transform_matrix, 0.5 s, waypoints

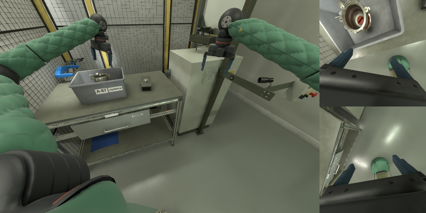R 793 31 339, 0 0 -100, 0 -100 0, 110. L 651 734 331, -11 20 -97, 15 -96 -22, 110. Camera 140 44 561, 69 34 -64, 44 -90 0
right matrix: 1.000 0.001 -0.002 0.793 0.001 -1.000 -0.002 0.031 -0.002 0.002 -1.000 0.339; gripper: 0.110
left matrix: 0.982 0.151 -0.112 0.651 0.171 -0.965 0.200 0.734 -0.078 -0.215 -0.973 0.331; gripper: 0.110

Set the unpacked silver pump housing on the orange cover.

right matrix: 1.000 0.001 -0.001 0.793 0.001 -1.000 -0.003 0.031 -0.001 0.003 -1.000 0.339
left matrix: 0.982 0.151 -0.114 0.651 0.171 -0.965 0.197 0.732 -0.080 -0.213 -0.974 0.331
